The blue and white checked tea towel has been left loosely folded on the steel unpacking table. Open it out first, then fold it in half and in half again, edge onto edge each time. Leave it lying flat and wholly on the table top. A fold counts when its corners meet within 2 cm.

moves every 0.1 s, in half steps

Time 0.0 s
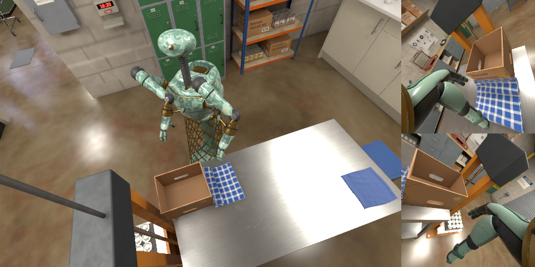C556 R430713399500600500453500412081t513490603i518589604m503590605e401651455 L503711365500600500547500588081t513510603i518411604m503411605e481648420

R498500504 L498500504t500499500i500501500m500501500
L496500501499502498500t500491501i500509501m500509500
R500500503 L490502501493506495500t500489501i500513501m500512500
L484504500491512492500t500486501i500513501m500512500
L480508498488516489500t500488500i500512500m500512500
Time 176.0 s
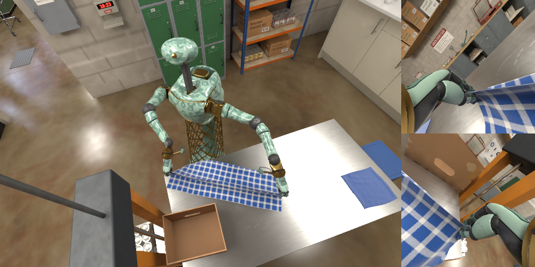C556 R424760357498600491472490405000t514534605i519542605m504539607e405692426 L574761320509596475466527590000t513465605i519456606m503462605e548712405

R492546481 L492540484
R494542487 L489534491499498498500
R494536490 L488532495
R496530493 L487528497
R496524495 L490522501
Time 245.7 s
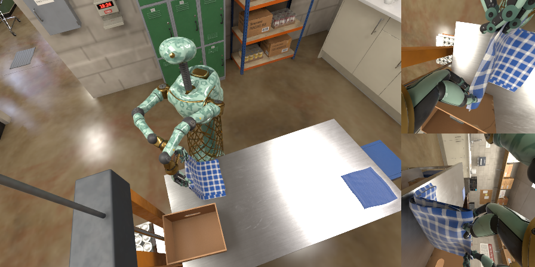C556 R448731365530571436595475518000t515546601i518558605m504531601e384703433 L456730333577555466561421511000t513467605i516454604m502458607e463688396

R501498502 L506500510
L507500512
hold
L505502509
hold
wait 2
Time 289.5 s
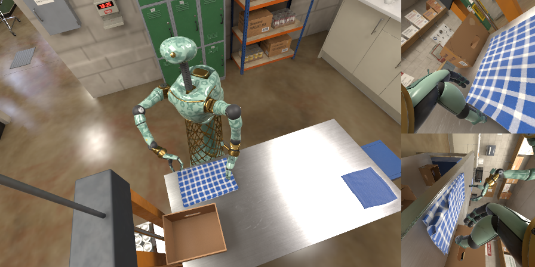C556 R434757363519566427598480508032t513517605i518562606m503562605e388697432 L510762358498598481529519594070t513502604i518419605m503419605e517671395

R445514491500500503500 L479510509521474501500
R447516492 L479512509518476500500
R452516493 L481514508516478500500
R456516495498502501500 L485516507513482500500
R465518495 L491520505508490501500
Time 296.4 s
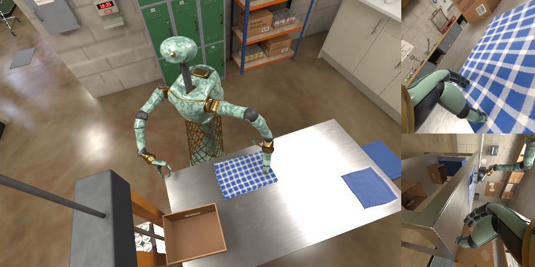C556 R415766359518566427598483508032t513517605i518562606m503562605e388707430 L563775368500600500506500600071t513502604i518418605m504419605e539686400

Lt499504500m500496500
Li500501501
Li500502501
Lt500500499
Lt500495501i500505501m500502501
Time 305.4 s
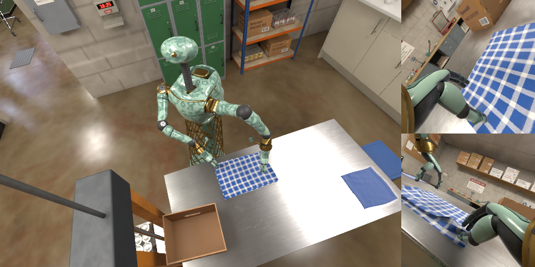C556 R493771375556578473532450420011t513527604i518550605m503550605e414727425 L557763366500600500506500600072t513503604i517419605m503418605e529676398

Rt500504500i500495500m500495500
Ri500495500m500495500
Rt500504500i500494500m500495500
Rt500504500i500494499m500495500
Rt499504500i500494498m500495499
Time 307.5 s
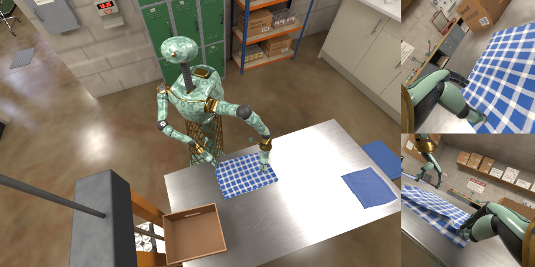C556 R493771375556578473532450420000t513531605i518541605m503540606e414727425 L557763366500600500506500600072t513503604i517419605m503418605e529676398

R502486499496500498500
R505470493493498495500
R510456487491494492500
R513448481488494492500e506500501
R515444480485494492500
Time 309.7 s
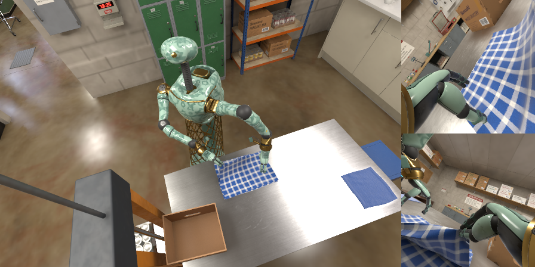C556 R499750366567566466531433432000t512531605i518541605m503540605e417725425 L557763366500600500506500600072t513503604i517419605m503418605e529676398

R498470525500498500500
R497476521
R497488513
hold
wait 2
R498498504
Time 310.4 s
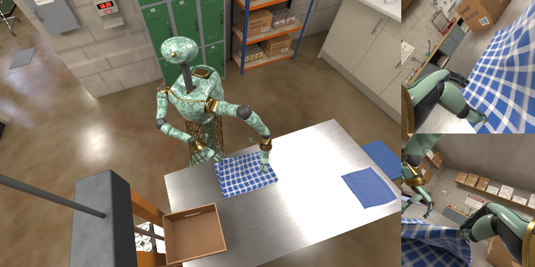C556 R499746369567566466531434432000t512531605i518541605m503540606e414720423 L557763366500600500506500600072t513503604i517419605m503418605e529676398

hold
R499496506
R506492513499500498500
R509490521497500500500
R506492516
R503494510
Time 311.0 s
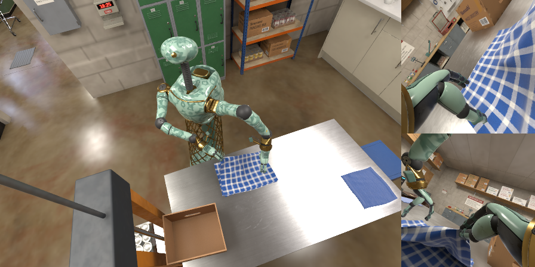C556 R501744371567566466531433433000t512531605i518541605m503540606e414718423 L557763366500600500506500600072t513503604i517419605m503418605e529676398

hold
hold
hold
hold
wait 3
R494490477
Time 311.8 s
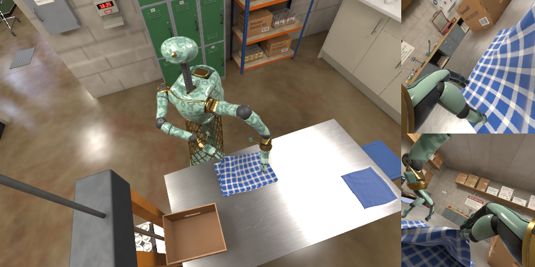C556 R501744371567566466531433433000t512531605i518541605m503540606e414718423 L557763366500600500506500600072t513503604i517419605m503418605e529676398

R490480454
R491482458
R493486472
R496490485e518520503
R498494494500502497500e514528507
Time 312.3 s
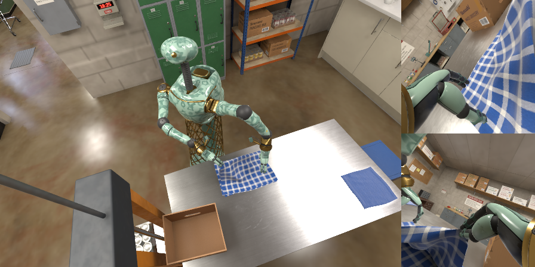C556 R500740361567566466531433433000t512531605i518541605m503540605e418719423 L557763366500600500506500600072t513503604i517419605m503418605e529676398

R496496501e510514502
Re508504501
hold
hold
hold
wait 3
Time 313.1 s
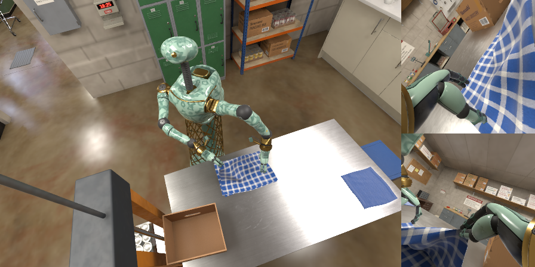C556 R499740360568565466530433432000t513531605i518541605m503540606e418720424 L557763366500600500506500600072t513503604i517419605m503418605e529676398

hold
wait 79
R496506508501500502500 L491494495500506500500t500491500i500509500m500509500
R496514514 L480488483502514499500t500487500i500513500m500512500
R493522519504500502500 L473484471503520497500t500488500i500512500m500512500
R491528523507502502500 L468480464503526497500t500488500i500512500m500512500
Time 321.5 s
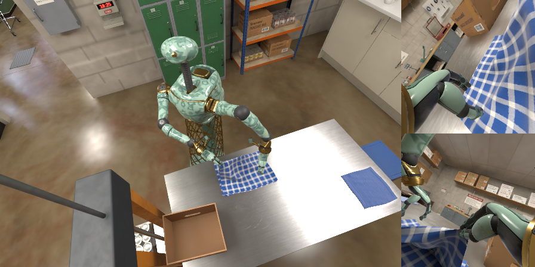C556 R498744363567567467531435431000t513531605i518541605m503540606e417721424 L553760361501600502517498598047t513491604i517432605m504431605e526675396

R489532527507502502500 L460478458503532497500t500489500i500512500m500512500
R490536529508500504500 L456476456503534497500t500490500i500512500m500512500
R491534526508500504500 L454480458503534497500t500490500i500510500m500511500
R492528525507502502500 L454486463503536497500t500491500i500505500m500505500
R494524521507502502500 L453492469503536497500t500497500i500504500m500504500
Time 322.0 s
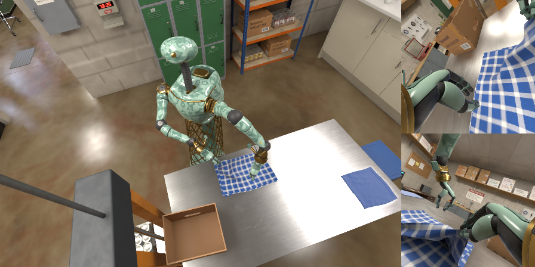C556 R496752369565570471531440426000t513531605i518541605m503540606e413724425 L542755350505600505546494589019t513477605i517446605m504446605e518676392

R494520515508500504500 L453496474503536497500t500496500
R495516512508500504500 L452500480502536499500t500496499i500505499m500503499
R495514512507502502500 L451504481502536499500t500498500i501500500m500501500
R495512512505502503500 L450504484503536497500
R495514512505500503500 L450504484503536497500i500498500
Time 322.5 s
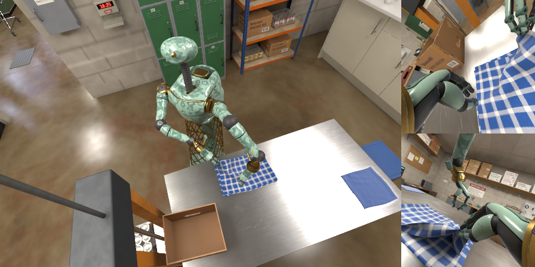C556 R495758372562574475532447422000t513531605i518541605m503540606e412724425 L528756342510599505576489565013t513474605i518448605m504448605e512679387

R495514512507500502500 L450504484503536497500
R495514512507502502500 L452504483503536497500
R495514512505502503500 L452504483503536497500
R495514512507500502500 L450506484503534497500
R493516511507500502500 L449512485503532497500
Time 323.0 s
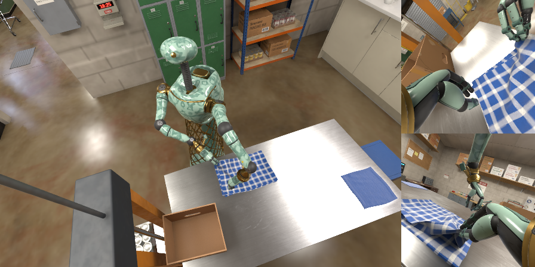C556 R494762374561577480532453418000t513531605i518541605m503540606e412723425 L514758336515599505592484535014t513474605i517448605m504448605e506686383

R495520509508502504500 L449518488502528499500
R495522509511502504500 L452524493502522499500
R496522508511502504500 L458526496500516500500
R497522505511502504500 L466530500500508500500
R497522505511502504500 L473530505
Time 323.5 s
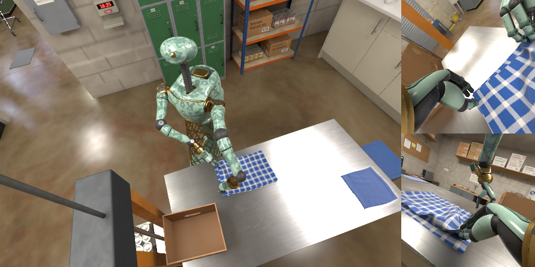C556 R493769375558580487532462413000t513531605i518541605m503540606e413722424 L503765333517598504596482520014t513474605i517448605m504448605e501694380

R497516505507502502500 L480524507
R497510505504502502500 L487514506
L492506506
hold
hold
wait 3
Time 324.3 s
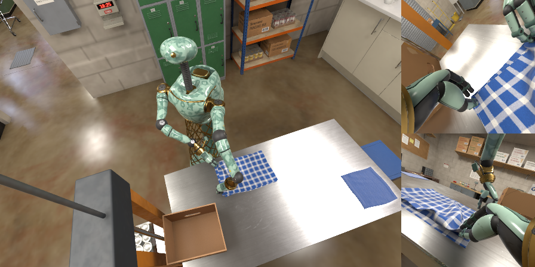C556 R493771375557581488532465412000t513531605i518541605m503540606e414722424 L501768333517598504596483520014t513474605i517448605m504448605e499696379

L499498508
L498498510
hold
hold
hold
R498502504
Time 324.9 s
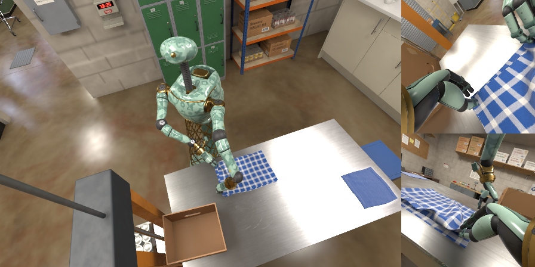C556 R493771375557581488532465412000t513531605i518541605m503540606e414722424 L501768334517598504596483520014t513474605i517448605m504448605e499696379

R498508504 L499498506
R498510504
R498508504
R498508504
R498508504
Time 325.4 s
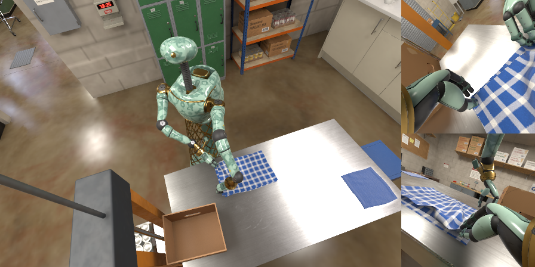C556 R492773375557581488532465412000t513531605i518541605m503540605e415724425 L501768334517598504596483520014t513474605i517448605m504448605e499696379

R500506503
R498498504
R498498504
hold
hold
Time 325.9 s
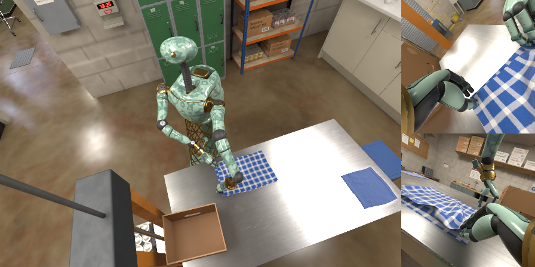C556 R492773375557581488532465412000t513531605i518541605m503540605e415724425 L501768334517598504596483520014t513474605i517448605m504448605e499696379

hold
hold
hold
L499504506
L498508507
L498510507
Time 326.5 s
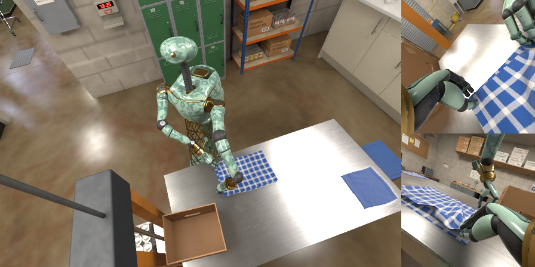C556 R492773375557581488532465412000t513531605i518541605m503540605e415724425 L501770334517598504596483520014t513474605i517448605m504448605e499697379

L498510507
L498508504
L499508506
L499510506
L499508506
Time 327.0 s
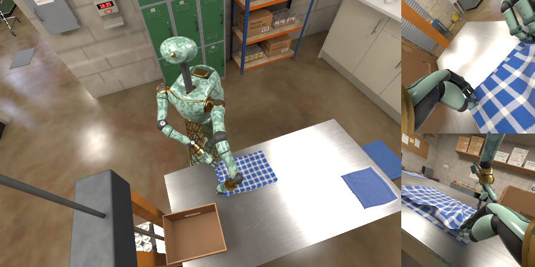C556 R492773375557581488532465412000t513531605i518541605m503540605e415724425 L501773334517598504596483520014t513474605i517448605m504448605e499699379

L498506507
L498506507
L499504506
L499504506
hold
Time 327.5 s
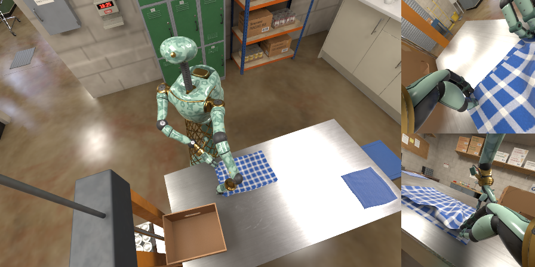C556 R492773375557581488532465412000t513531605i518541605m503540605e415724425 L501774334517598504596483520013t513474605i517448605m504449605e499700379

L499498506
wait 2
R498498504 Lm500499501
hold
Lm500498501
hold
L498500504
L500500500
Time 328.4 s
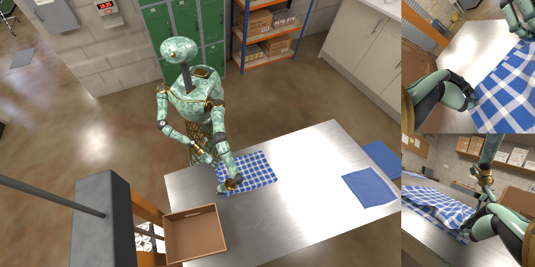C556 R492773375557581488532465412000t513531605i518541605m503540605e415724425 L501774334517598504596483520013t513474605i517448605m504448605e499700379

L503500497
L503500497
L503500495
L503500495
L502500496m499498500
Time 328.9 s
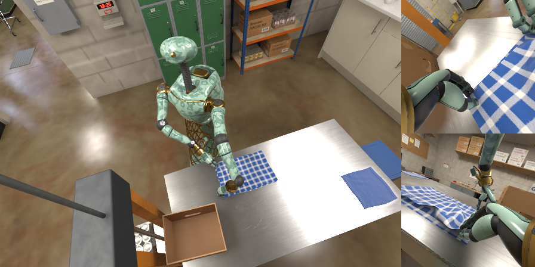C556 R492773375557581488532465412000t513531605i518541605m503540605e415724425 L502774331517598504596483520014t513474605i517448605m504448605e502704378

L503500497
L501500502
hold
Lm500499501
hold
hold
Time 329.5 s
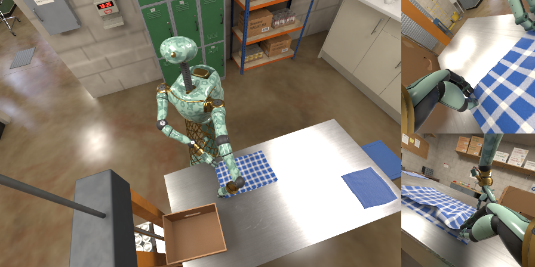C556 R492773375557581488532465412000t513531605i518541605m503540605e415724425 L502774330517598504596483520014t513474605i517448605m503448605e503706378

L499490506m500499501
L499474506i501500501
L500464503494498499500
L502462496487498500500m500501500
L504462486483498501500
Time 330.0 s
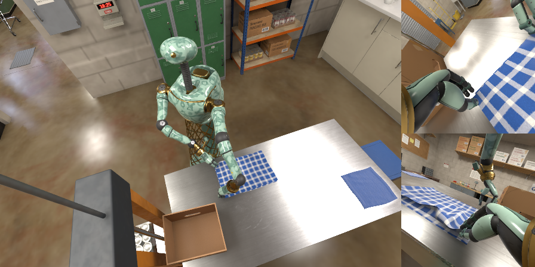C556 R492773375557581488532465412000t513531605i518541605m503540605e415724425 L503767327516599498596484522014t513474605i518448606m503447606e502700379

L505462478477498501500
L507466474473496499500
L507468471472496500500
L508470470470496502500
L510472468467496501500
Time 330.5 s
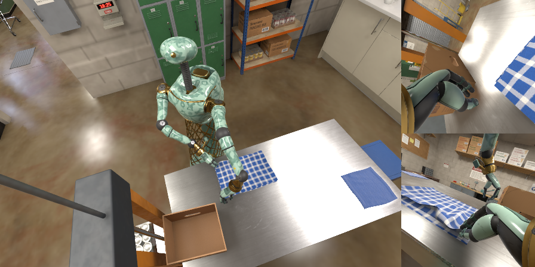C556 R492773375557581488532465412000t513531605i518541605m503540605e415724425 L505758317516595473595492529014t513474605i518448606m503448606e503693380

L508474470470496502500
L505476475474496501500
L505480481479498499500
R498500504 L503486487484498500500
L502490493490498501500
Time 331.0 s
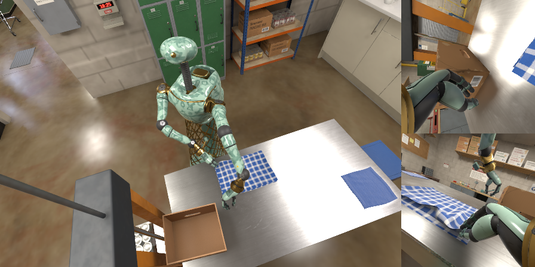C556 R492773375557581488532465412000t513531605i518541605m503540605e415724425 L507752309516588455595499532014t513474605i518448606m503448606e506691381

L500492497493500501500
L500496500494500499500
hold
L498498507
hold
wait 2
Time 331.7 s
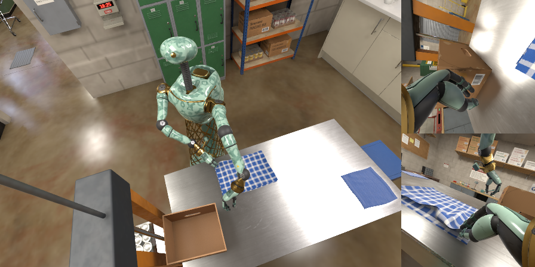C556 R492773375557581488532465412000t513531605i518541605m503540605e415724425 L507752308516587453595500532014t513474605i518448606m503448606e506691381

R498494504
R498490504
R498492504
hold
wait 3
Rt502520492i499489495m501495497
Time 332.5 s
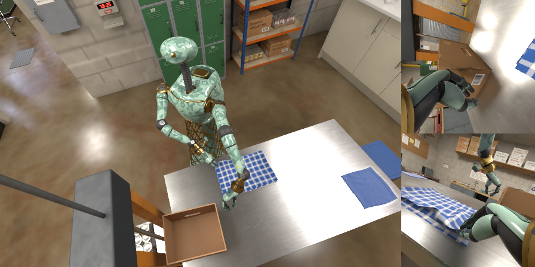C556 R492771375557581488532465412000t513531605i518541605m503540605e414723424 L507752308516587453595500532014t513474605i518448606m503448606e506691381

Rt501508496i500500499m500505499
Rt500493499i499514501m500515500
Rt499487500i497518501m499518500
Rt500485501i498517500m500515500
Rt500491500i499509499m500508500
